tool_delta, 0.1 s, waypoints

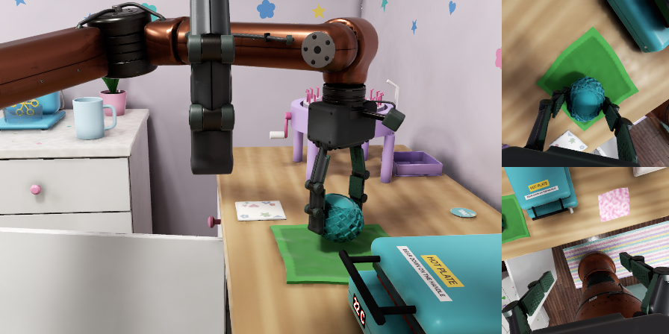R -30 104 388, 0 100 0, 9 0 -100, 138. L 140 323 772, 0 100 0, -79 0 -62, 76. Camera 1145, 0 30 95, 100 -1 0

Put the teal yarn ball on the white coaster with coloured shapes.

R500499500 L472499465500500500499
